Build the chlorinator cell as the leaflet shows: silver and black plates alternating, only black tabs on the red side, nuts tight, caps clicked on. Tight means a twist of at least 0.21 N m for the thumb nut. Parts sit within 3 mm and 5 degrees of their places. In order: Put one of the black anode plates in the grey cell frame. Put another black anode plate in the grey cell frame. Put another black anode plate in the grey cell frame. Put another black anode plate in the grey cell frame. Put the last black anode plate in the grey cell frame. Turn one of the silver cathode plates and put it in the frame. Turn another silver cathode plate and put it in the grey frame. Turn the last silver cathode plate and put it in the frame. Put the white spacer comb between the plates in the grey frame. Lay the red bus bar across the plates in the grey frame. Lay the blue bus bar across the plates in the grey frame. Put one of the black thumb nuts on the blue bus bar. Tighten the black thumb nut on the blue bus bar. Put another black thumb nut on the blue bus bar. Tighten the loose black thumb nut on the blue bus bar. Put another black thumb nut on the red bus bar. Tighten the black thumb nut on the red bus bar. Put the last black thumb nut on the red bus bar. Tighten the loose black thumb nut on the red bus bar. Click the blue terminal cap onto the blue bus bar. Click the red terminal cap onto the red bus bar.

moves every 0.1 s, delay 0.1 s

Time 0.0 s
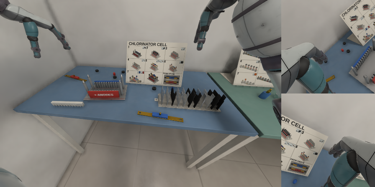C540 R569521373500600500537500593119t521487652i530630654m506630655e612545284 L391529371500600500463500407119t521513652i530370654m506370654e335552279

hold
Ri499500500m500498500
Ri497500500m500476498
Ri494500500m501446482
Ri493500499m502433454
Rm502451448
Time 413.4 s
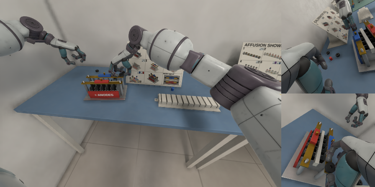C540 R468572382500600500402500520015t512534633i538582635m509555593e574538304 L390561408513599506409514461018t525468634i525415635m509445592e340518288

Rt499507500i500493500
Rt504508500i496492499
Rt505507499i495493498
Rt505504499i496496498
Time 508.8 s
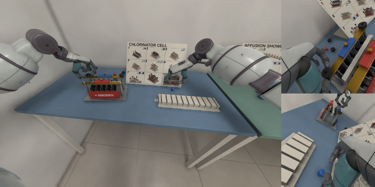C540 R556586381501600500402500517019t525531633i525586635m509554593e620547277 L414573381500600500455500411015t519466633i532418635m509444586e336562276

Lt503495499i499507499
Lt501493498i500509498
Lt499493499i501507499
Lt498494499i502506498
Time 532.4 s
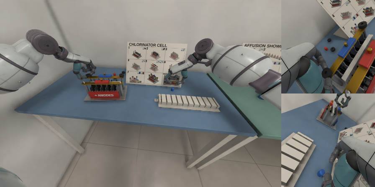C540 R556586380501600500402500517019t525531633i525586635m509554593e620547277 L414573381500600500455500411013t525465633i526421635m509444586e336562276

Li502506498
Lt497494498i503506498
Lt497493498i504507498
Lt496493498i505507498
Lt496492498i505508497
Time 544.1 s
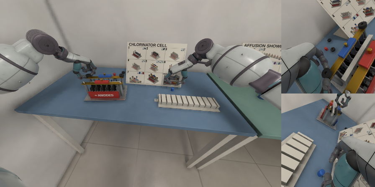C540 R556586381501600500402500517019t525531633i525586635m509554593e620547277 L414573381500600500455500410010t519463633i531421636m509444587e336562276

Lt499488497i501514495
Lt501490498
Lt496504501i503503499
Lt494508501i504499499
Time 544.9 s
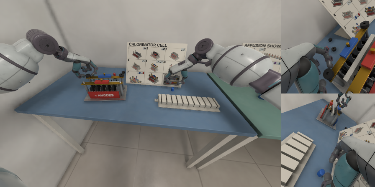C540 R556586380501600500402501517019t525531633i525586635m509554593e620547277 L414573382500600500456500410010t508462633i542420636m509444587e336561276

Lt513503500i488498499
Lt510498499i493503499
Lt504493498i498509498
Lt502489497i500512497
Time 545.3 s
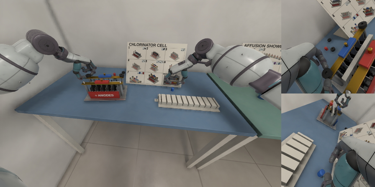C540 R556586381501600500402500517019t525531633i525586635m509554593e620547277 L414573381500600500455500411016t523467633i527418635m509444587e336562276

Lt499489497i501511497
Lt499489497
Lt498489496i503509496
Lt497488496i504510496
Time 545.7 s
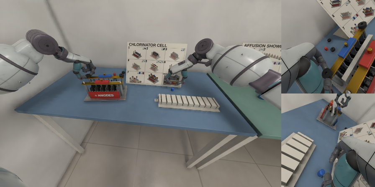C540 R556586381501600500402500517019t525531633i525586635m509554593e620547277 L414573381500600500455500411012t522465634i527422635m509444587e336562276

Lt497487496i505510496
Lt497487496i504511496
Lt497486497i503512496
Lt499486497i502512496
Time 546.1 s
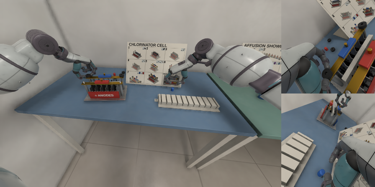C540 R556586381501600500402500517019t525531633i525586635m509554593e620547277 L414573381500600500455500411009t516463633i534423635m509444587e336562276

Lt500486497i500512496
Lt497498500i503502500
Lt496502500i503499500
Lt496503499i502497499
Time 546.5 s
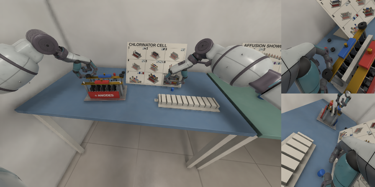C540 R556586381501600500402500517019t525531633i525586635m509554593e620547277 L414573381500600500455500411004t510460634i540426635m509444587e336562276

Lt500505499i500496499
Lt507505500i494494500
Lt513505500i488493500
Lt515504500i487495500
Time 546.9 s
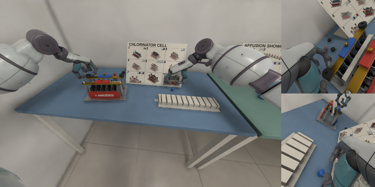C540 R556586380501600500402500517019t525531633i525586635m509554593e620547277 L414573381500600500455500411012t512465633i538420635m509444587e336562276

Lt510501500i491499500
Lt506495499i496506499
Lt502490497i499511497
Lt502488497i501512497
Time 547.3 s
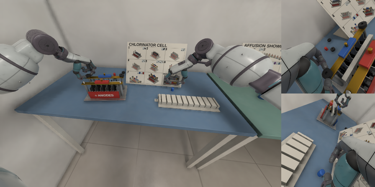C540 R556586381501600500402500517019t525531633i525586635m509554593e620547277 L414573381500600500455500411014t524466633i527420634m509444587e336562276

Lt499489497i502510497
Lt498489497i503509497
Lt497489496i504509496
Lt497489496i504510496
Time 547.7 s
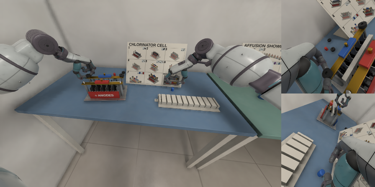C540 R556586381501600500402500517019t525531633i525586635m509554593e620547277 L414573381500600500455500411011t521464633i528422635m509444587e336562276

Lt498488496i504511496
Lt498487497i503511496
Lt499487497i502512496
L500500500t500487497i501512496
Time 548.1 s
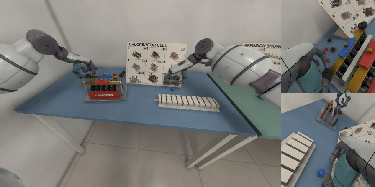C540 R556586381501600500402500517019t525531633i525586635m509554593e620547277 L414573381500600500455500411007t514462633i535424635m509444587e336562276

Lt501487497
Lt496500500i503500500
Lt495503500i503497500
Lt498505500i502496500
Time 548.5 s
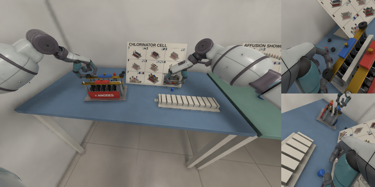C540 R556586380501600500402500517019t525531633i525586635m509554593e620547277 L414573381500600500455500410003t509459633i541426635m509444587e336562276

Lt504505500i497494500
Lt511505500i490493500
Lt514505500i486494500
Lt512503500i489498500
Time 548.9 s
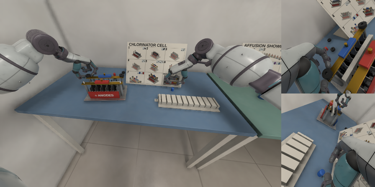C540 R556586381501600500402500517019t525531633i525586635m509554593e620547277 L414573381500600500455500411014t514465633i535419635m509444587e336562276

Lt509498499i494504499
Lt504492498i499509498
Lt502488497i501512497
Lt500488497i502510497
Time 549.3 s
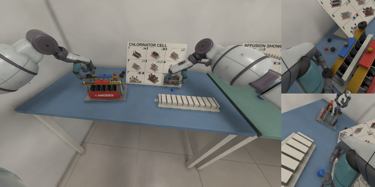C540 R556586381501600500402500517019t525531633i525586635m509554593e620547277 L414573381500600500455500411013t523466633i527422634m509444587e336562276

Lt499489497
Lt498489496i503509496
Lt497488496i503510496
Lt497488496i504511496
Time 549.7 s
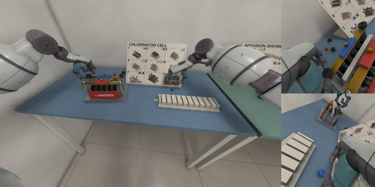C540 R556586381501600500402500517019t525531633i525586635m509554593e620547277 L414573381500600500455500411011t521464634i529422635m509444587e336562276

Lt497487496i504511496
Lt497486496i503512496
Li501512496
Lt500487497
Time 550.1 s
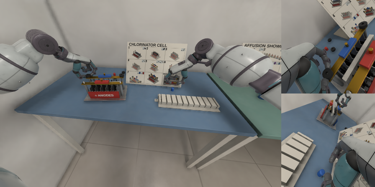C540 R556586380501600500402501517019t525531633i525586635m509554593e620547277 L414573381500600500456500410006t514461633i536425635m509444587e336562276

Lt496499500i503502499
Lt494502500i504498500
Lt495503500
Lt501505500i500496500
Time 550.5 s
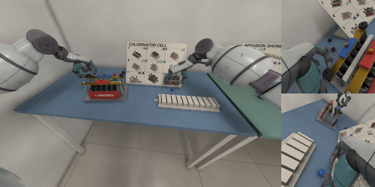C540 R556586380501600500402500517019t525531633i525586635m509554593e620547277 L414573381500600500456500410006t508460633i541425635m509444587e336562276

Lt508505500i493494500
Lt514505500i488493500
Lt514504500i487495500
Lt510500499i492501499
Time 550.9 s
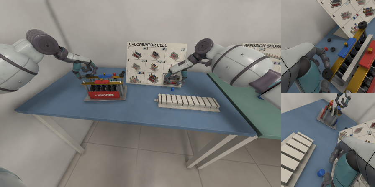C540 R556586380501600500402500517019t525531633i525586635m509554593e620547277 L414573381500600500455500411015t516467633i532418635m509444587e336562276

Lt506494498i497507498
Lt502489497i500512497
Lt499488497i501511497
Li502510497
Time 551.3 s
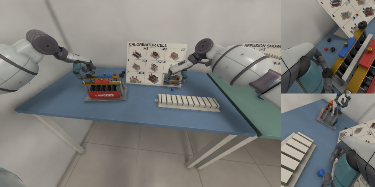C540 R556586381501600500402500517019t525531633i525586635m509554593e620547277 L414573381500600500455500411012t524466633i527422634m509444587e336562276

Lt498489497
Lt498488496i504510496
Lt497488496i504511496
Lt496487496i505511496
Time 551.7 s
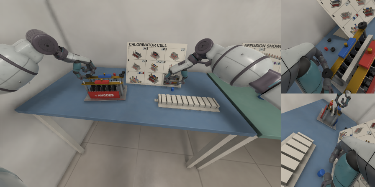C540 R556586381501600500402500517019t525531633i525586635m509554593e620547277 L414573381500600500455500411011t521465634i529422635m509444587e336562276

Lt495486496i503512496
Lt496485496i502512496
Li500512496
Lt494496499i503503499
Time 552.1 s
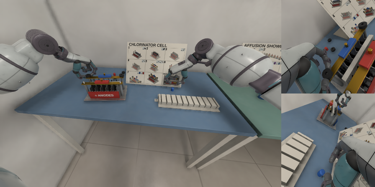C540 R556586381501600500402500517019t525531633i525586635m509554593e620547277 L414573381500600500456500410007t515462634i537425635m509444587e336562276

Lt493499499i503500499
Lt493500499i504497499
Lt498503500i501497500
Lt506505500i496494500
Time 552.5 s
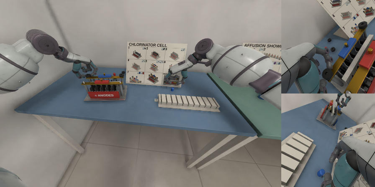C540 R556586380501600500402500517019t525531633i525586635m509554593e620547277 L414573381500600500455500410007t508461633i542424634m509444587e336562276

Lt512505500i489493500
Lt515504500i487494500
Lt511501500i490499500
Lt506496499i495505499
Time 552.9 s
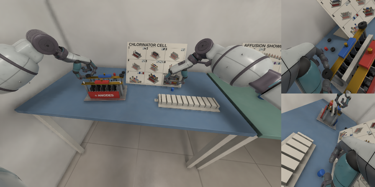C540 R556586381501600500402500517019t525531633i525586635m509554593e620547277 L414573381500600500455500411016t521467633i530417635m509444587e336562276

Lt503491497i499511497
Lt502488497i500512497
Lt500489497i502510497
Lt499489497
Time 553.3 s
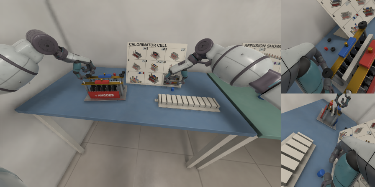C540 R556586381501600500402501517019t525531633i525586635m509554593e620547277 L414573381500600500455500411011t523465633i526423634m509444587e336562276

Lt498489496i503509496
Lt498488496i504510496
Lt497488496i505510496
Lt497487496i505511496
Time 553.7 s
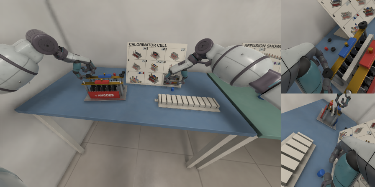C540 R556586381501600500402501517019t525531633i525586635m509554593e620547277 L414573381500600500456500410010t520464633i530423635m509444587e336562276

Lt497487496i503512496
Lt498487497
Lt499487497i499512496
Lt495499500i503501500
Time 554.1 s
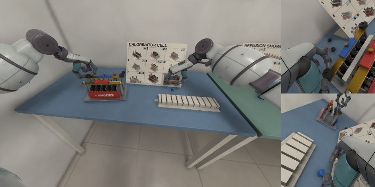C540 R556586381501600500402500517019t525531633i525586635m509554593e620547277 L414573381500600500456500410006t513461633i538426635m509444587e336562276

Lt494501500i503498500
Lt495502500i502496500
Lt502504500i498494500
L500500500t510505499i492493500
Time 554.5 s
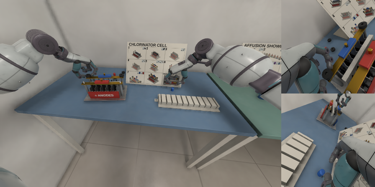C540 R556586380501600500402500517019t525531633i525586635m509554593e620547277 L414573381500600500455500411007t507462634i542424635m509444587e336562276

Lt515505499i487494500
Lt513503500i488497500
Lt508499499i493502499
Lt504493498i498508498
